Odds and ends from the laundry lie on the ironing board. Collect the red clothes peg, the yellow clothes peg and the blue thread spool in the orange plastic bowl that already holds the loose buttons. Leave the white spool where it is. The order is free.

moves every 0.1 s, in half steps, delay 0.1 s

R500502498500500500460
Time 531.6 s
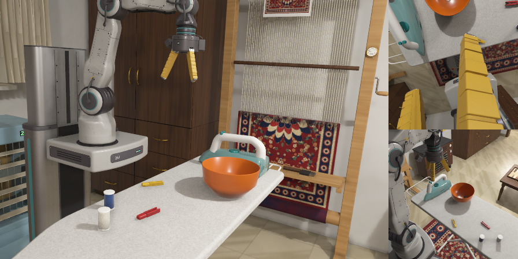C511 R491513531500600500450500413101e427455548

R497518493500500500460
R492532488500502500460
R486552477500502500460
R477576466500502500463
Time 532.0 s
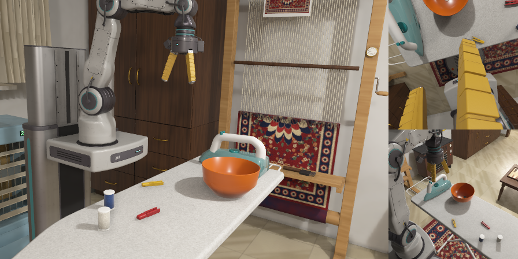C511 R490517530500600500450500414089e426455547

R473592457500504500500
R470596450500504500500
R470598448500504500500
R472600451500504500500
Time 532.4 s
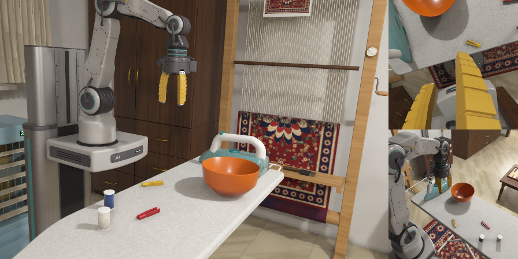C511 R484534520500600500448500415061e425455546

R472600451500504500500
R470600450500504498500
R468600452500504498500
R465600455500504500500
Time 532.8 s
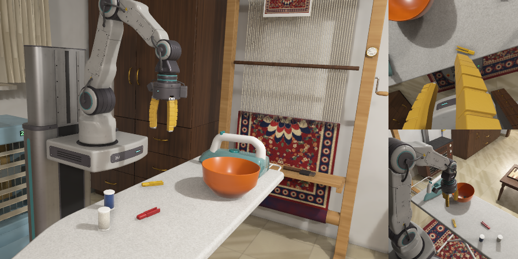C511 R477554510500600500445500417056e430457540

R469594458500504500500
R476584461498504498500
R485568471498504498500
R491550480
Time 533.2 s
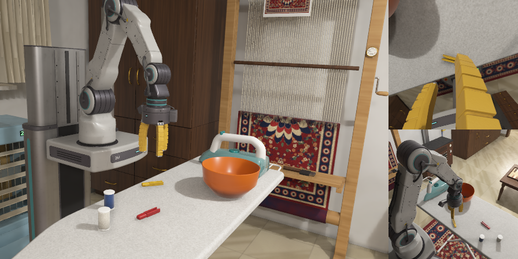C511 R471572502500600500442500418056e437461530

R496532489
R499518496
hold
hold
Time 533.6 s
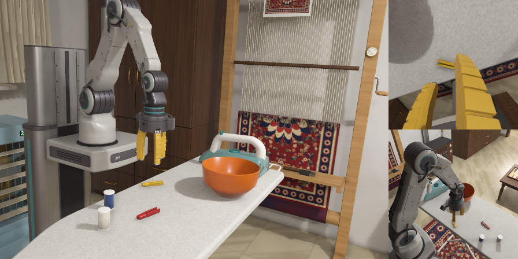C511 R470576500500600500442500419056e440463526

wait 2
R500512498
R500516498
R500518498
hold
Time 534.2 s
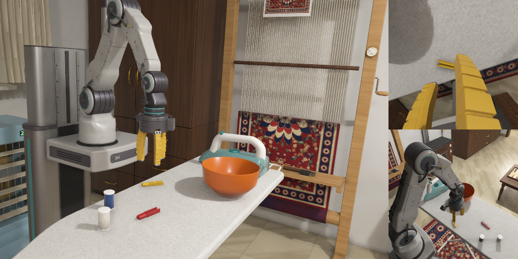C511 R470577500500600500442500419056e440464526

hold
R499522504500500500482
R498536510
R496554513
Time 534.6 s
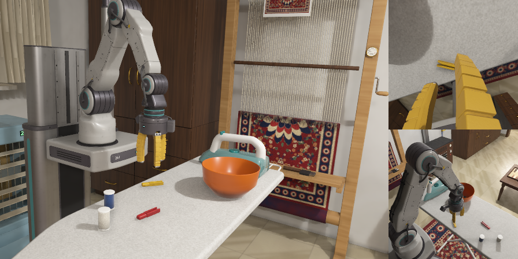C511 R470579500500600500442500419056e441464525

R494568513
R496570510
R501562506500500500500
R502554502
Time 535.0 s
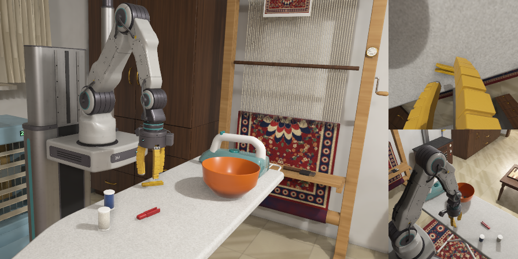C511 R470591503500600500442500419042e448469520

R500546500
R500536498
R500526498
R500518498
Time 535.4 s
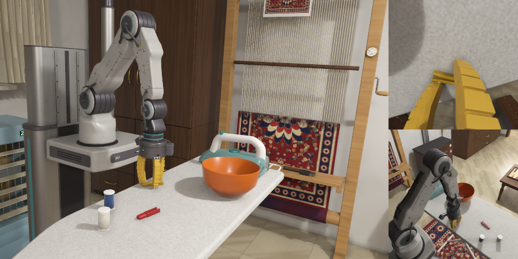C511 R470597503500600500442500419040e454475516

R500518498500500500497
hold
hold
hold
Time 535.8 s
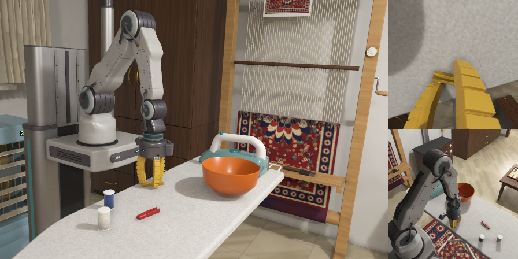C511 R470597503500600500442500419040e454475516

hold
hold
R500518498500500500490
R500518498500500500490
R500518498500500500490
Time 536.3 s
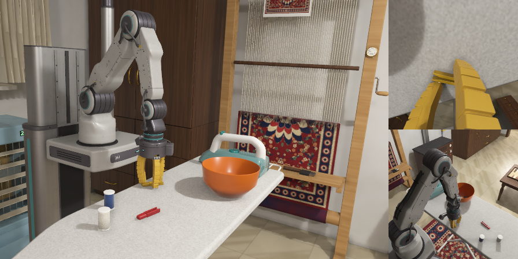C511 R470597503500600500442500419038e454475516

R502518498500500500490
R502518498500500500479
hold
hold
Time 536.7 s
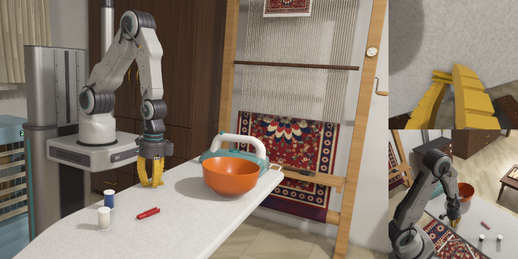C511 R469598503500600500442500419024e454475516

hold
R502514498
R500510500
R500508500
